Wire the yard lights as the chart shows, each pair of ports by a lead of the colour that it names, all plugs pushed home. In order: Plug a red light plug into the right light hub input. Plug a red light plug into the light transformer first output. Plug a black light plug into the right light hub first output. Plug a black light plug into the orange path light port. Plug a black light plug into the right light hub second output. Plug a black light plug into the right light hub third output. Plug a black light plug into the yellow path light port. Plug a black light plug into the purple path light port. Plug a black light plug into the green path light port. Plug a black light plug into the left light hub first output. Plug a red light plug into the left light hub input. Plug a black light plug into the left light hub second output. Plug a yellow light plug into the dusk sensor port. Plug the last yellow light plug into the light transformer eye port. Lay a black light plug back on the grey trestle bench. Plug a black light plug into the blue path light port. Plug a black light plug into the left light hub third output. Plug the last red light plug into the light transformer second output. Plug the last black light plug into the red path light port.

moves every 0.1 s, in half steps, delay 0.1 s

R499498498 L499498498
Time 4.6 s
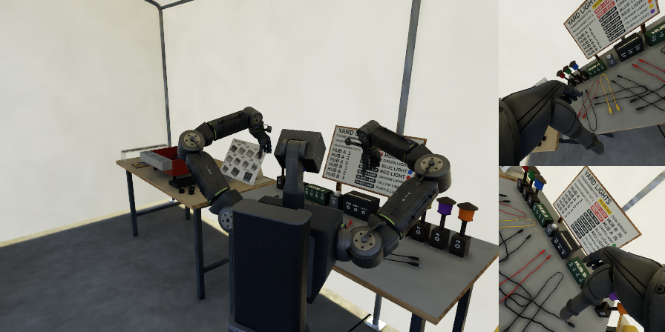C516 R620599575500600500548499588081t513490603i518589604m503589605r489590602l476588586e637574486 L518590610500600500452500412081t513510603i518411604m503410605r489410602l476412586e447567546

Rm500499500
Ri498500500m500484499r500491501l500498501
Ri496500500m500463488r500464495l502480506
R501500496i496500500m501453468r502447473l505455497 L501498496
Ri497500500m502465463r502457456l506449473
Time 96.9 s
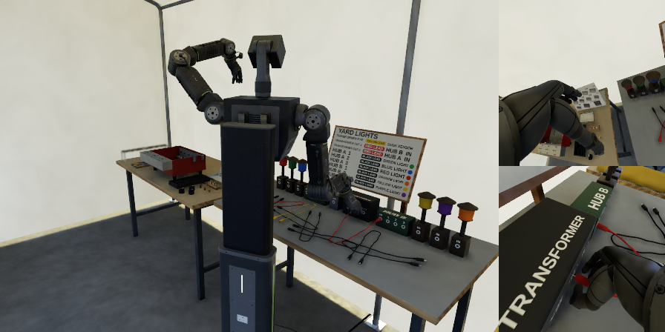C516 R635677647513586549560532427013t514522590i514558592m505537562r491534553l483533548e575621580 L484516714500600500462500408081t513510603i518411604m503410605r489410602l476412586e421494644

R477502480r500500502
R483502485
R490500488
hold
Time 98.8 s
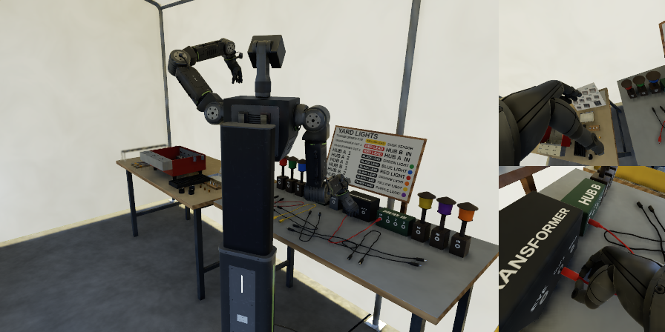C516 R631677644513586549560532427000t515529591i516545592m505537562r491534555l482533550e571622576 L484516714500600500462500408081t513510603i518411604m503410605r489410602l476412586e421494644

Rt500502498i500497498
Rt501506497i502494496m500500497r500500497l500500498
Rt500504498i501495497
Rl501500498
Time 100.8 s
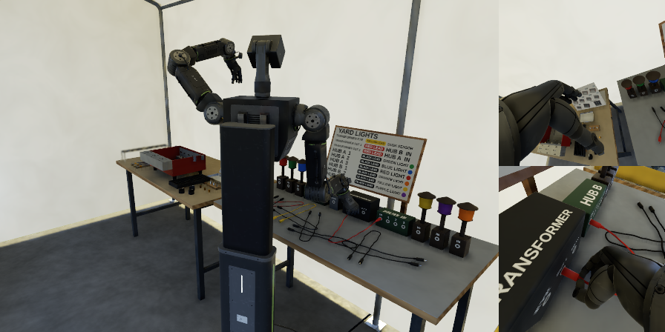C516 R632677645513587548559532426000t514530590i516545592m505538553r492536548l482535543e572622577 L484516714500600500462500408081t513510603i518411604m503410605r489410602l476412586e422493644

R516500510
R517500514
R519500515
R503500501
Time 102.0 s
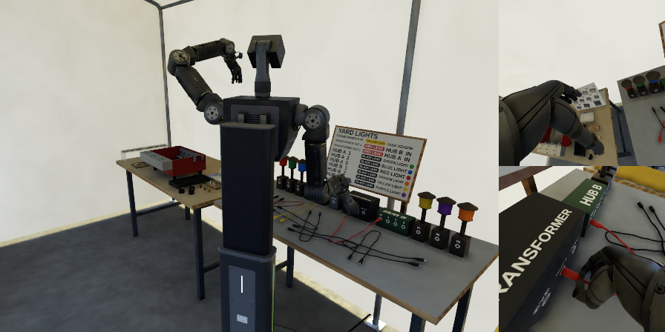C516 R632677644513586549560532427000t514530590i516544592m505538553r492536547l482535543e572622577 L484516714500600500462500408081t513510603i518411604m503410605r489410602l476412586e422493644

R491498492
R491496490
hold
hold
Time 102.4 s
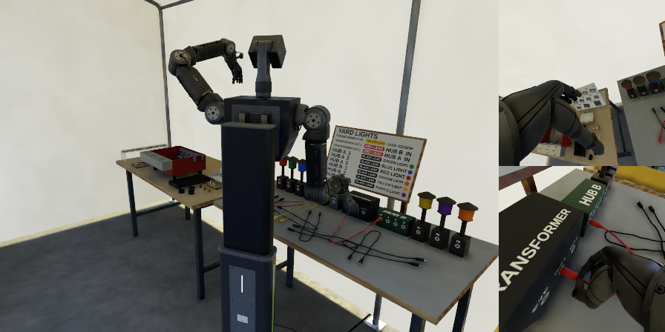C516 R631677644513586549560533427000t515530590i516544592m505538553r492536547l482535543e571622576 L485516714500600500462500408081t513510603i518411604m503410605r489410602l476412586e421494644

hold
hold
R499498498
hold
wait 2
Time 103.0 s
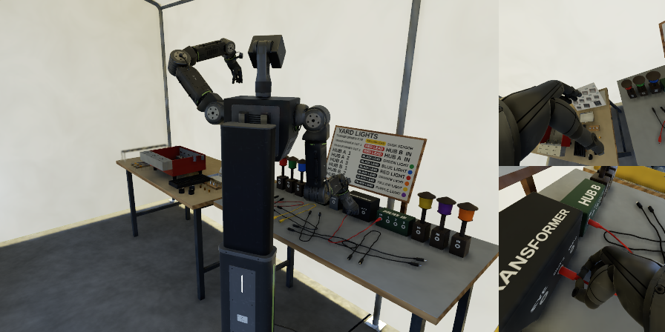C516 R631677644513586549560533427000t515530590i516544592m505538553r492536547l482535543e571622576 L484516714500600500462500408081t513510603i518411604m503410605r489410602l476412586e421494644

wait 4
Rt501510496
Rt500508496i501493495m500500501
Rt500500499i500502498m500499504r500500501l500500502
Rt499492500i498512499m500499508r500499504l501498504
Rt499489502i498514500m500499507r500498507l500499504
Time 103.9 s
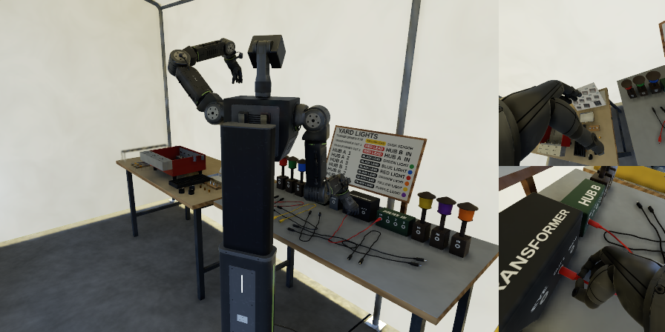C516 R631677644513586549560532427001t515529590i516548591m505537557r492536549l482534545e571622576 L484516714500600500462500408081t513510603i518411604m503410605r489410602l476412586e421494644

Rt499490502i498512501m500500505
Rt499495500i499505500l500500501
R502500499t500499499r500500502l500500501
Rm500500501l500500501
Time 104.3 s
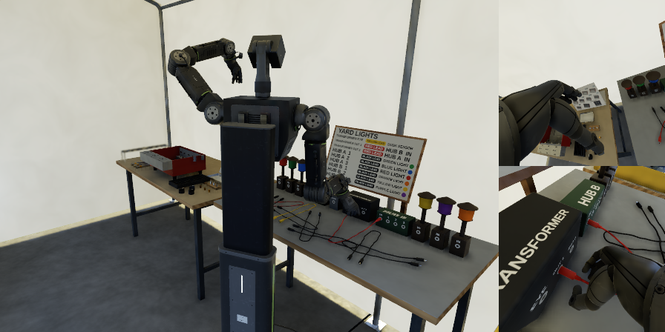C516 R631677644513586549560532427016t514520591i514559591m505537562r492534554l482533547e571622576 L484516714500600500462500408081t513510603i518411604m503410605r489410602l476412586e421494644

R499492496l500500501
R494482494l500500501
R488470489l501499502
R483460485e476502489
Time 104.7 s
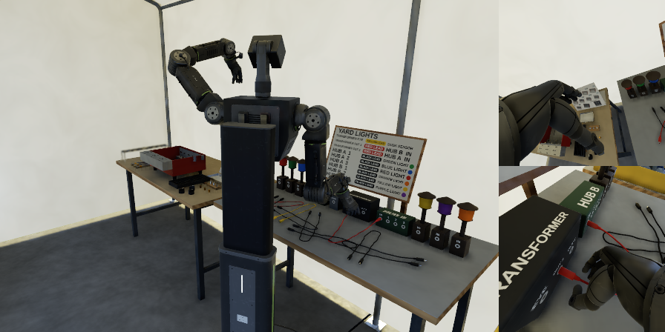C516 R630674643513586549560532427015t514520590i514559591m505537562r492534555l482533549e570622575 L484516714500600500462500408081t513510603i518411604m503410605r489410602l476412586e421494644

R485464486e471502494
hold
hold
hold
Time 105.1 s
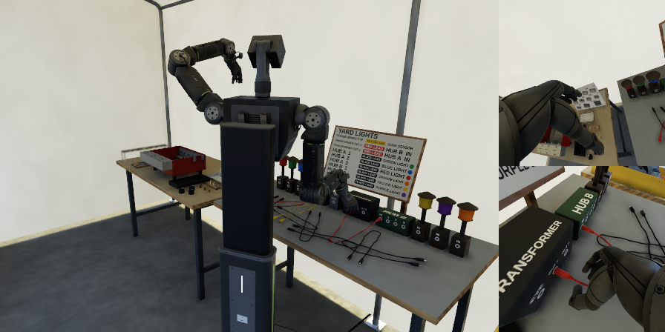C516 R628670642513586549560533427015t514520590i514559591m505537563r492534555l483532550e567622574 L484516714500600500462500408081t513510603i518411604m503410605r489410602l476412586e421494644

hold
R501500496
R502498487499502498500
R505498475499504496500
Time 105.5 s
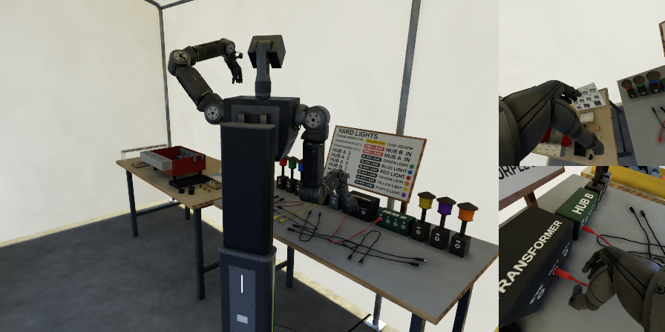C516 R628670641513586549560532427015t514520590i514559591m505537563r492534555l483532550e566622574 L484516714500600500462500408081t513510603i518411604m503410605r489410602l476412586e422494644

R511494461500508494500
R515492447499512492500
R520490431499518490500
R524492417496522489500
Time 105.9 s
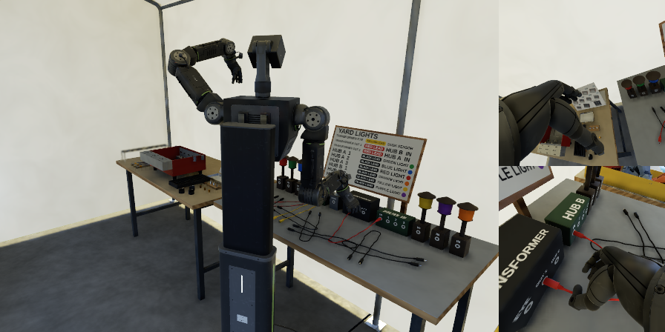C516 R630669635519586548557530424015t514520590i514559591m505537563r492534555l483532550e565623570 L484516714500600500462500408081t513510603i518411604m503410605r489410602l476412586e421494644

R525492408496524487500
R526494404494526487500
R528494403492526488500
R531496406491526490500
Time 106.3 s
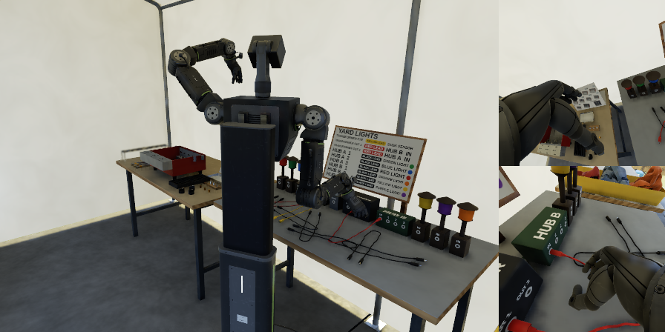C516 R635668619531585542547524415015t514520590i514559591m505537563r492534555l483532550e562622563 L484516714500600500462500408081t513510603i518411604m503410605r489410602l476412586e421494644

R532498408491528490500e487498485
R532500408489528493500e484498497
R530502409489530493500e482500508
R530504409488530495500e486500517
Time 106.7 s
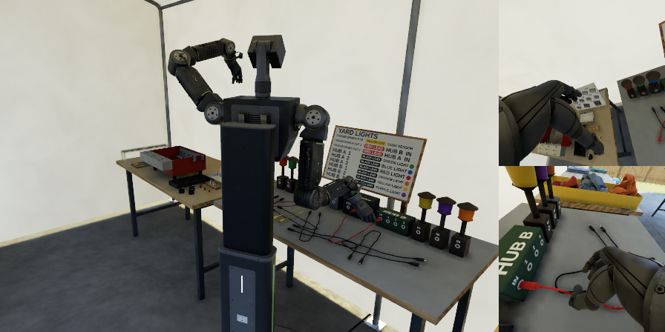C516 R641667602542585531534517407015t514520590i514559591m505537563r492534555l483532550e559622560 L484516714500600500462500408081t513510603i518411604m503410605r489410602l476412586e422494644

R525504412486532496500e486502530
R523504413484534497500e489502537
R520504412485536498500e494502542
R520504412485538498500e501502544
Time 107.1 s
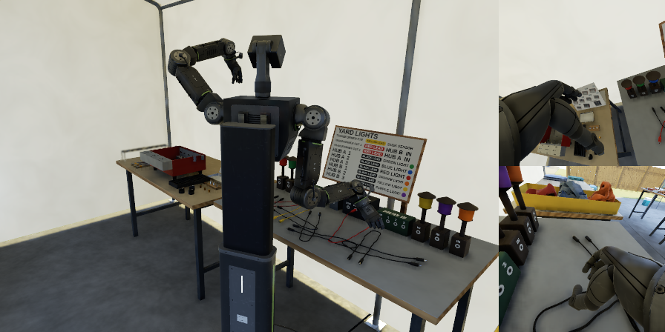C516 R646668587548586515516509402015t514520590i514559591m505537563r492534555l483532550e557622563 L484516714500600500462500408081t513510603i518411604m503410605r489410602l476412586e422494644

R523506415487538500500e514502546
R529508419489538499500e528504548
R539510423492538501500e544502547
R544512427494538502500e560500544
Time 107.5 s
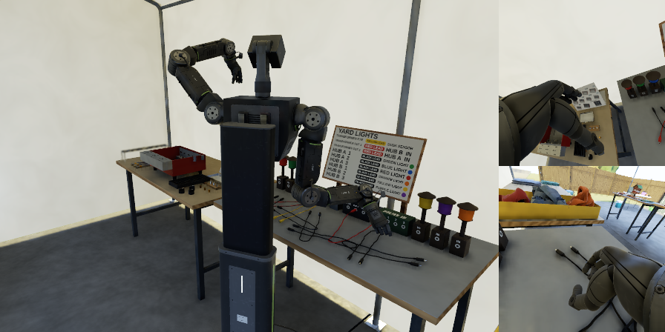C516 R651669571550587498493502400015t514520590i514559591m505537563r492534555l483532550e558622570 L484516714500600500462500408081t513510603i518411604m503410605r489410602l476412586e422493644

R554520433496538501500e578496536
R560528437498538501500e592492534
R558530446498534501500e593488536
R549528457500528500500e584484534
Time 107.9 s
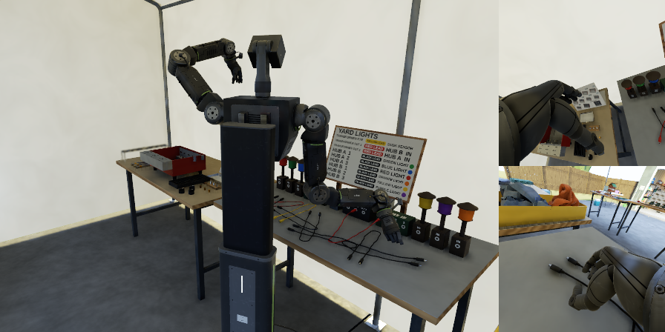C516 R660673559548587485471500404015t514520590i514559591m505537563r492534555l483532550e570622577 L484516714500600500462500408081t513510603i518411604m503410605r489410602l476412586e421493644

R538522469500522500500e567484527
R527516479500516500500e552486519
R515508489
hold
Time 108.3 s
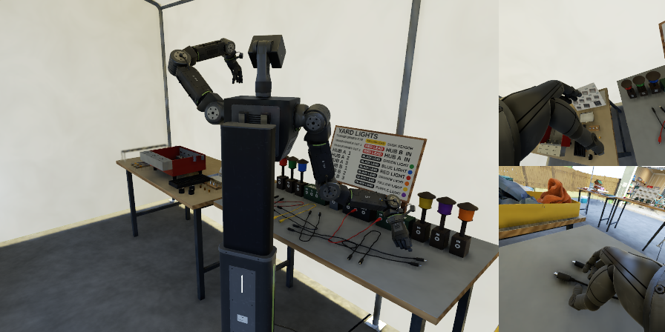C516 R667677554545587479459499409015t514520590i514559591m505537563r492534555l483532550e583619582 L485516714500600500462500408081t513510603i518411604m503410605r489410602l476412586e421494644

hold
R499500498
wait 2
R504500492
R507502487500498500500e508498504
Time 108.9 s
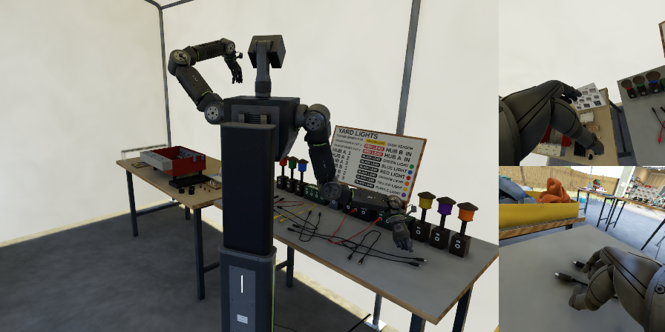C516 R667677553545587479458499409015t514520590i514559591m505537563r492534555l483532550e585619582 L484516714500600500462500408081t513510603i518411604m503410605r489410602l476412586e421494644

R513504481500496500500e511496503
R518508478502494499500e517494501
R523518474502492499500e524494490
R525528473500492500500
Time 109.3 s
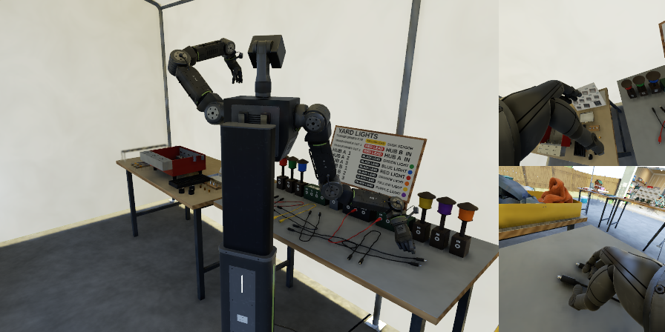C516 R669678551546587480460499408015t514520590i514559591m505537563r492534555l483532550e587618582 L484516714500600500462500408081t513510603i518411604m503410605r489410602l476412586e421494644

R521532479
R514532485
R508526491
R503520495502500499500
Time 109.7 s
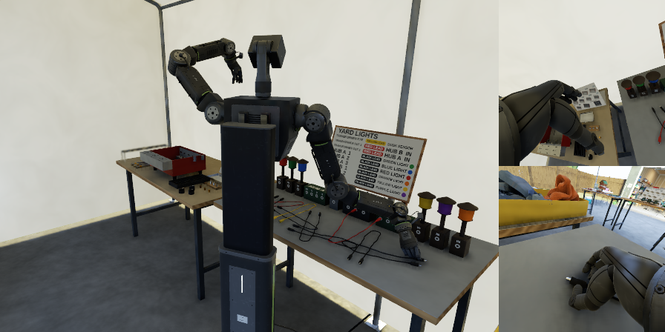C516 R673684547546587481463499407015t514520590i514559591m505537563r492534555l483532550e593616579 L485516714500600500462500408081t513510603i518411604m503410605r489410602l476412586e421494644

R501510497
hold
hold
hold
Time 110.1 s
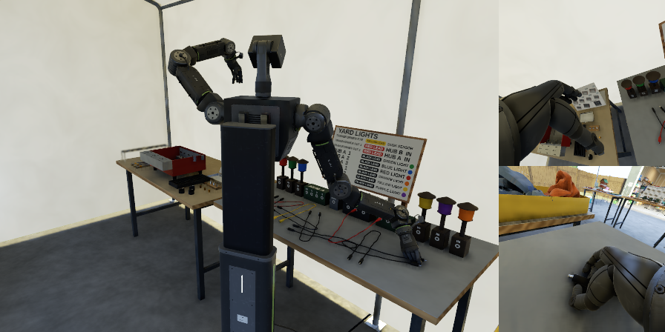C516 R674686547546587481463500407015t514520590i514559591m505537562r492534555l483532550e594616578 L484516714500600500462500408081t513510603i518411604m503410605r489410602l476412586e421494644

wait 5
R497502499
hold
R499502498
R499502498
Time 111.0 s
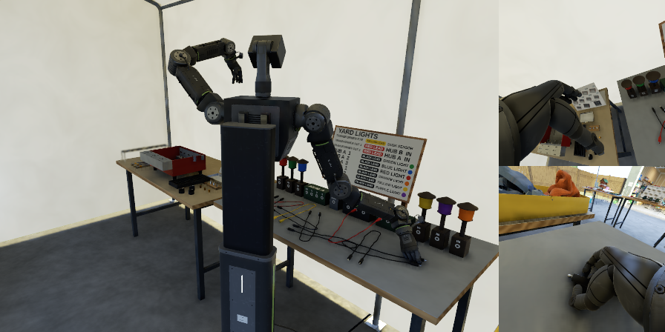C516 R673686547546587482463500407015t514520590i514559591m505537562r492534555l483532550e594616578 L484516714500600500462500408081t513510603i518411604m503410605r489410602l476412586e421493644

Rt500502500i500499500
Rt500505500i500495500
R499500498
Ri500495500
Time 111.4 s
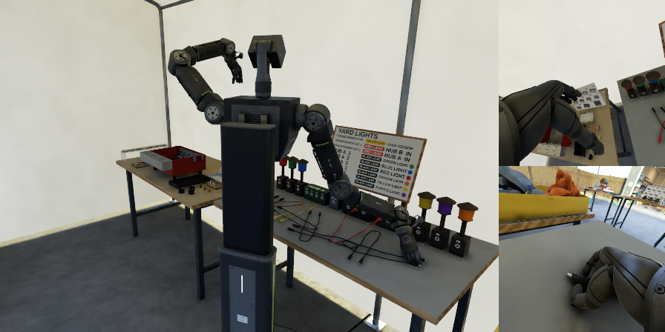C516 R673687547546587482463500407013t514522591i514557591m505537562r492534555l483532550e594616578 L484516714500600500462500408081t513510603i518411604m503410605r489410602l476412586e421494644

Rt500502500i500495500
Ri500495500
Rt500502500i500495500
Rt500498500i501495500
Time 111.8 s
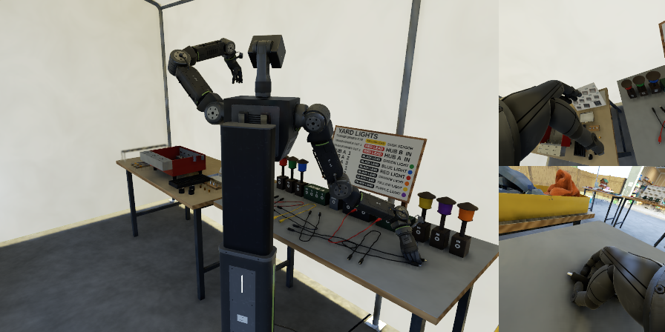C516 R673687547546587482463500407006t514525591i515550592m505537562r492534555l483532550e594616578 L484516714500600500462500408081t513510603i518411604m503410605r489410602l476412586e421494644

Ri501495500
R500500500t500503498i500498498
R500502500t501509496i501496496m500500497r500500498l500500498
Rt501513495i501493495
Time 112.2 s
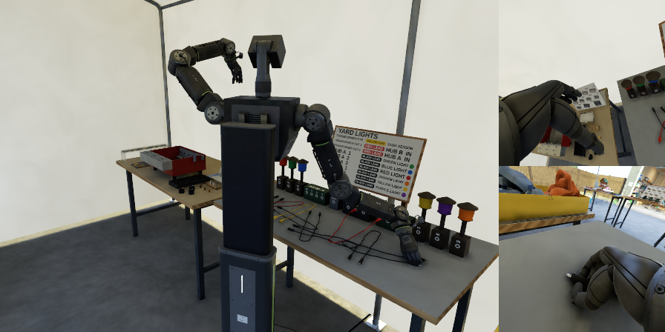C516 R673687547546587482463500407005t514524590i516547592m505537563r492534555l483532550e594616578 L484516714500600500462500408081t513510603i518411604m503410605r489410602l476412586e421494644

Ri502490495r500500497
R499502498m500500497l501500498
Rt501510496r500500498
Rm500500497r500500498l501500498
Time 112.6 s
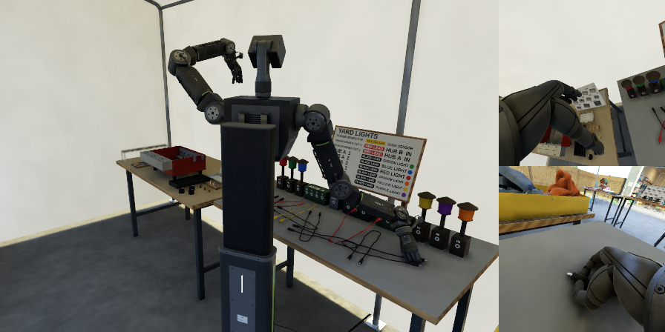C516 R674687547547587482463500407002t515527590i516547591m505537558r492534552l483532547e595616578 L484516714500600500462500408081t513510603i518411604m503410605r489410602l476412586e421493644

Rm500500497r500500498l500500498
hold
Rm500500498r500500498l500500498
hold
Rm500501498r500500498l500501499
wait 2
R499494498
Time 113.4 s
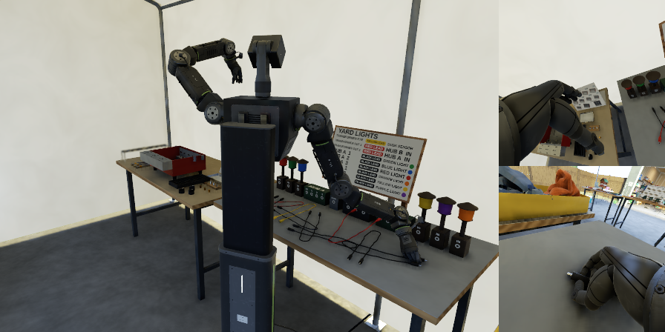C516 R674687547547587482463500407003t515527590i516547591m506538553r492534548l482533544e595616578 L484516714500600500462500408081t513510603i518411604m503410605r489410602l476412586e421494644

R497484499r499501499l500501499
R500466500
R499456503500498500500
R493454517502490499500
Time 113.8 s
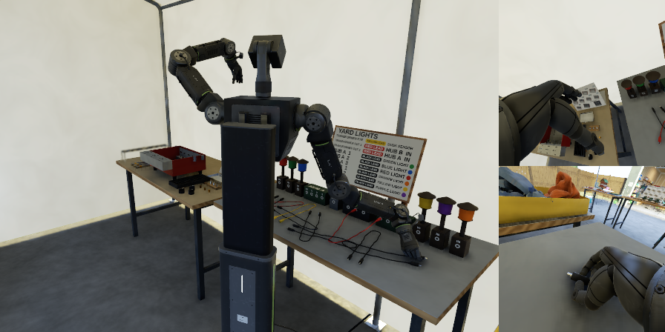C516 R674684547546587482463500407003t514527590i516547591m506538553r491535548l482534543e593616579 L485516714500600500462500408081t513510603i518411604m503410605r489410602l476412586e422494644

R487460531506480498500r500501499l500501500
R480470544508474499500
R477478547508470499500
R478484551508468499500
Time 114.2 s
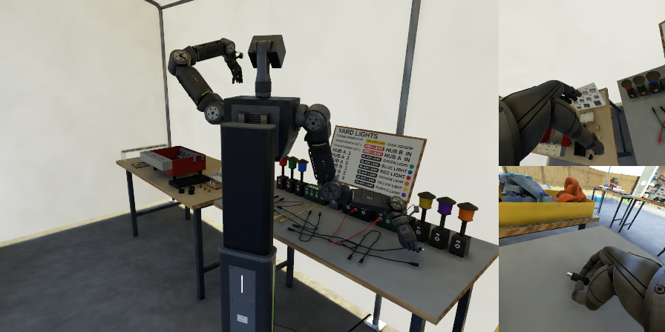C516 R671676554548587492477504403003t514527590i516547591m506538553r491536547l482535543e582619582 L484516714500600500462500408081t513510603i518411604m503410605r489410602l476412586e422493644

R478488551510468499500
R482492550511470501500e451508492
R485494551511470501500e459508477
R487494552511470501500e466508467
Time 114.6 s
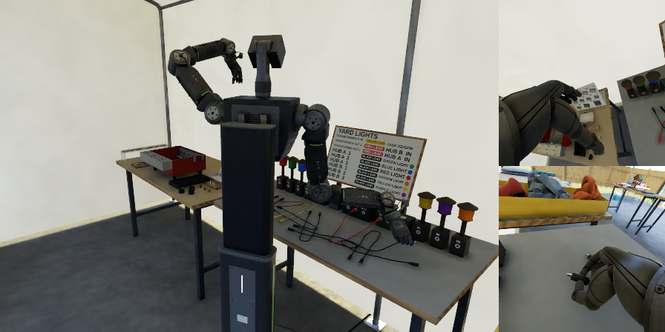C516 R668675563549587504493509401003t514527590i516547591m506538553r491536547l482535543e575621583 L484516714500600500462500408081t513510603i518411604m503410605r489410602l476412586e422493644

R487496552511470503500e471508461
R485496553511470503500e476506457
R482498556512470505500e480504456
R481500554514470504500e483502453
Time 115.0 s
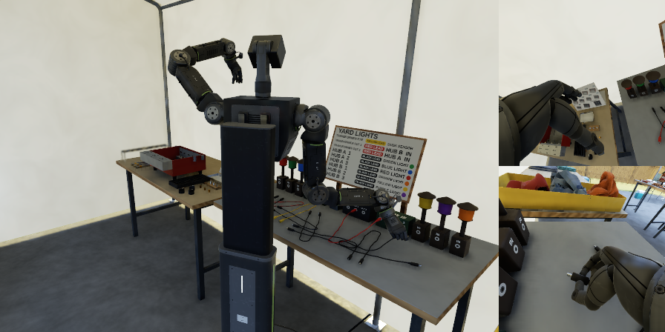C516 R665674573545587518510515402003t514527590i516547591m506538553r491536547l482535543e569622576 L484516714500600500462500408081t513510603i518411604m503410605r489410602l476412586e422494644

R480502550514470504500e488502449
R479502546514470506500e491500446
R478502543513470507500e496498447
R476500543513470508500e493498458
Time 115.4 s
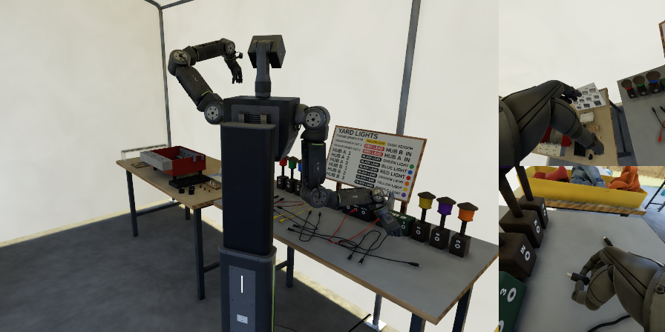C516 R662674583538587532527523406003t514527590i516547591m506538553r491536547l482535543e567622568 L484516714500600500462500408081t513510603i518411604m503410605r489410602l476412586e422494644

R474502544513470508500e493498471
R475502548516470510500
R478502549514472510500
R480502550514472510500e510498478
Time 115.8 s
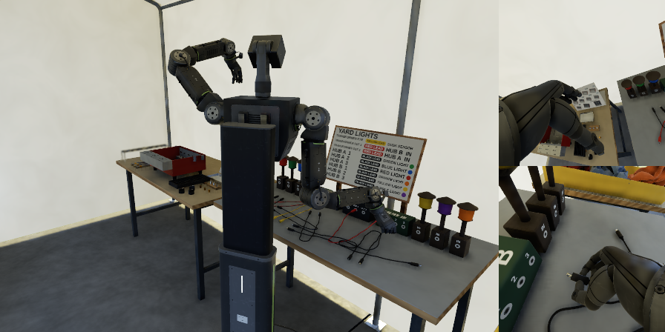C516 R657675592527585545542531415003t514527590i516547591m506538553r491536547l482535543e566622562 L484516714500600500462500408081t513510603i518411604m503410605r489410602l476412586e422493644

R485502551513472508500e523496467
R490506556512472511500e539494465
R500508559512474511500e552492471
R512508553509480508500e560490483
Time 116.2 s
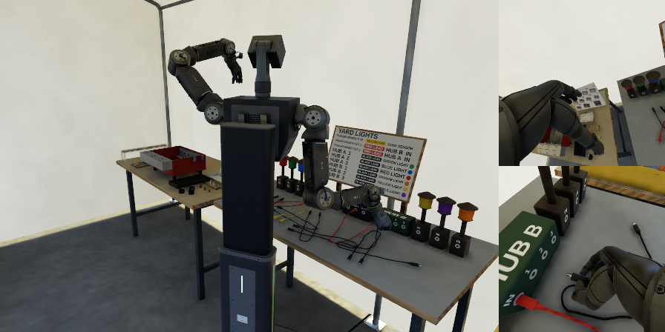C516 R654675602514583554553540425003t514527590i516547591m506538553r491536547l482535543e569622558 L484516714500600500462500408081t513510603i518411604m503410605r489410602l476412586e422494644

R524508543e561490493
R529506531e549492503
R523504520
R514500510
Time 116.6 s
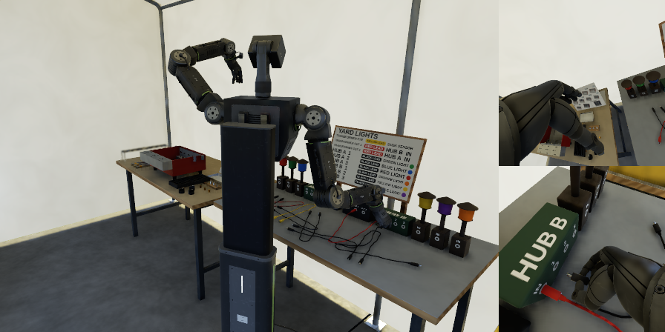C516 R657677609508582557557543430003t514527590i516547591m506538553r491536547l482535543e578620557 L485516714500600500462500408081t513510603i518411604m503410605r489410602l476412586e422494644

hold
R502498499
hold
hold
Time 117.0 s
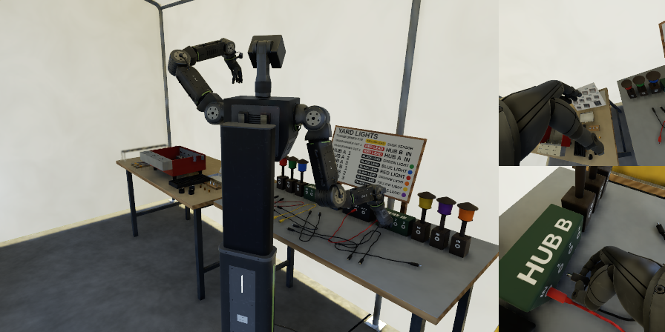C516 R659677611508582557557543430003t514527590i516547591m506538553r491536547l482535543e580620558 L484516714500600500462500408081t513510603i518411604m503410605r489410602l476412586e421494644

hold
R504502499502506499500
R506502500501512497500e508500504
R509504501503518497500e509498503
R509502501503518495500e509498503
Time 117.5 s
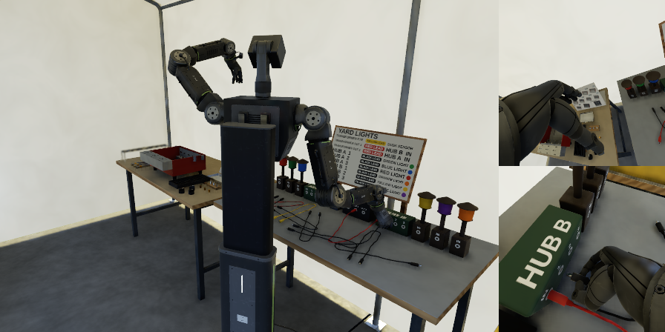C516 R660677611511581557554543428003t514527590i516547591m506538553r491536547l482535543e581620558 L484516714500600500462500408081t513510603i518411604m503410605r489410602l476412586e422494644

R506502500
hold
hold
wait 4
R501498502
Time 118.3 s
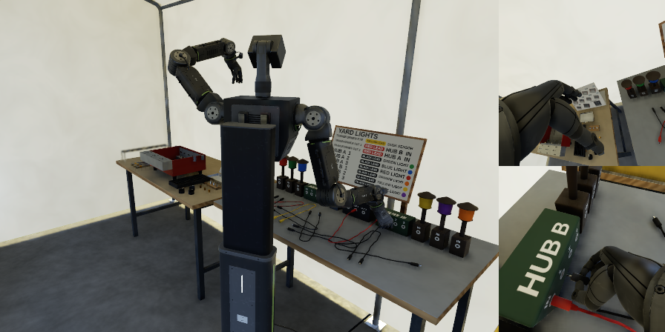C516 R661678611517580557550543425003t514527590i516547591m506538553r491536547l482535543e582620559 L484516714500600500462500408081t513510603i518411604m503410605r489410602l476412586e421493644

hold
R503496501
hold
R504498501
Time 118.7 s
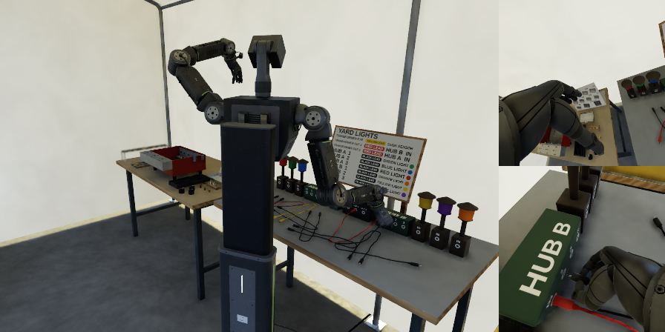C516 R661677612517580557550543425003t514527590i516547591m506538553r491536547l482535543e582620559 L484516714500600500462500408081t513510603i518411604m503410605r489410602l476412586e421493644

hold
R505500503
hold
R505500503
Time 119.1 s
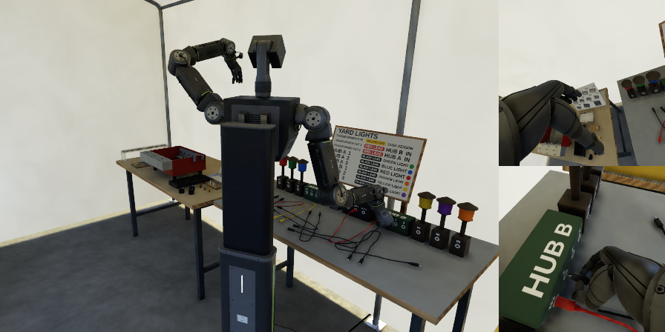C516 R662677612517580557550543425003t514527590i516547591m506538553r491536547l482535543e583620560 L484516714500600500462500408081t513510603i518411604m503410605r489410602l476412586e421493644

R505500503t503510495
hold
R505498503
R505498503
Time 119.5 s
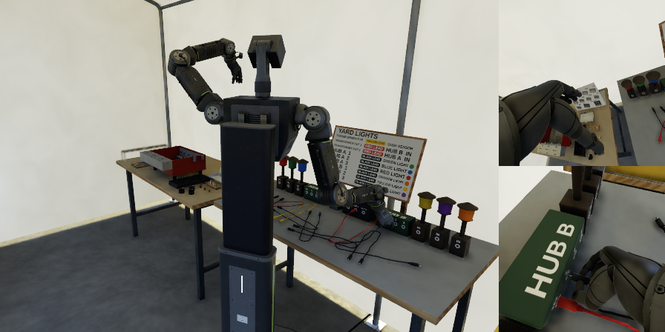C516 R662677613517580557550543425003t514527590i516547591m506538553r491536547l482535543e583619560 L484516714500600500462500408081t513510603i518411604m503410605r489410602l476412586e421493644

R508498504
R508498504
R508498504
R508498504
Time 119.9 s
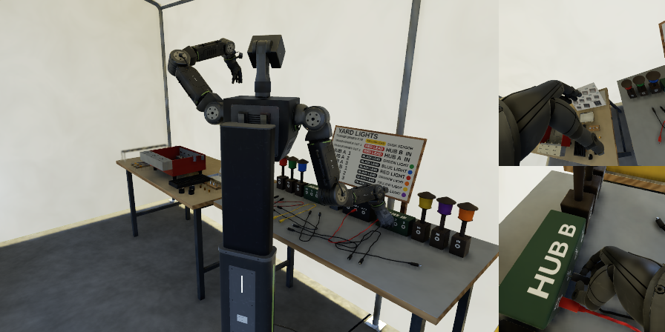C516 R663677613517581557550543425003t514527590i516547591m506538553r491536547l482535543e584619561 L484516714500600500462500408081t513510603i518411604m503410605r489410602l476412586e422493644

R501500497
R499500498
hold
hold
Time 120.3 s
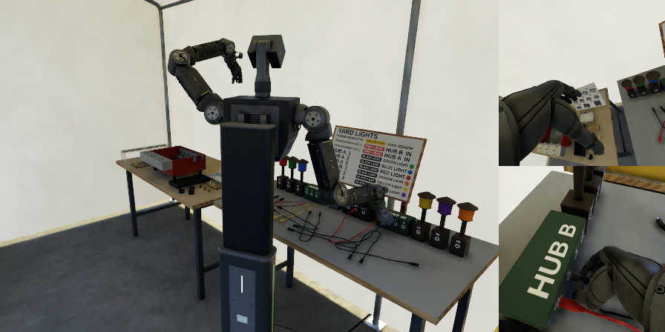C516 R663677613517580557550543425003t514527590i516547591m506538553r491536547l482535543e584619561 L484516714500600500462500408081t513510603i518411604m503410605r489410602l476412586e422493644

hold
hold
R502498499
hold
R504496501
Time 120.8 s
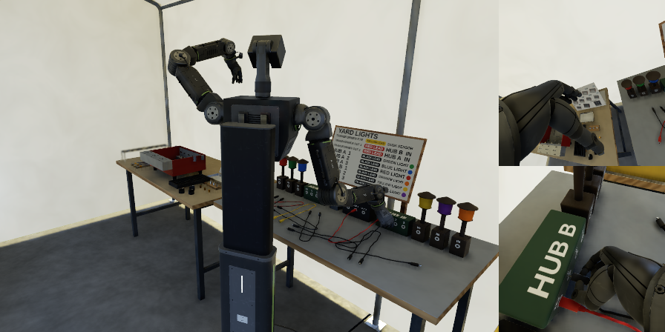C516 R663677613517580557550543425003t515527590i516547591m506538553r491536547l482535543e584619561 L484516714500600500462500408081t513510603i518411604m503410605r489410602l476412586e422493644

R507498502
R508498504
R510500505
R510500505
